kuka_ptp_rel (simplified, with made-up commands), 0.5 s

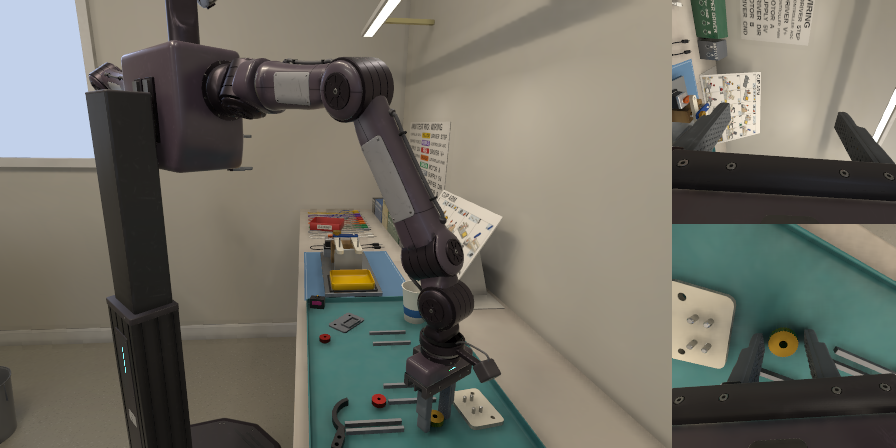R joints 65 92 -147 66 -8 24 7, 87 -697 878, 0 0 -100, -98 22 0, 41. L joints 29 106 -82 121 46 34 -12, 429 303 1241, 71 -71 0, 0 0 100, 110. Torso joints 919. Base. Camera -413 -919 1349, 72 65 -26, 67 -74 2

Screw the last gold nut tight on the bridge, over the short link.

R: PTP_REL {A1 0.02, A2 -0.01, A3 0.15, A4 -0.10, A5 -0.33, A6 0.29, A7 -0.01}
R: GRIP(22.0)
